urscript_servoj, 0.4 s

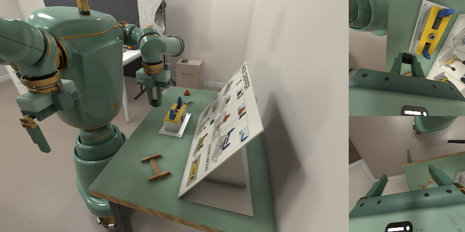R joints 36 132 -26 144 -83 74 -172, 287 -379 973, 0 0 -100, 0 100 0, 110. L joints 95 -4 -77 92 129 -131 52, 415 -92 928, 0 0 -100, 100 0 0, 23. Torso joints 231. Base. Camera 659 -643 1254, -25 80 -55, 96 29 -1
servoj([0.6343, 2.2970, -0.4520, 2.5088, -1.4544, 1.2940, -2.9974]) # right
rq_move(0) # right
servoj([1.6532, -0.0750, -1.3422, 1.6061, 2.2577, -2.2806, 0.8995]) # left
rq_move(201) # left
set_torso([0.231])
set_base([0.000, 0.000, 0.0000])

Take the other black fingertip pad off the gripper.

servoj([0.6296, 2.2948, -0.4515, 2.5092, -1.4579, 1.2913, -2.9930]) # right
servoj([1.5022, -0.0739, -1.3892, 1.6832, 2.1124, -2.2561, 0.9356]) # left
rq_move(254) # left
set_torso([0.232])
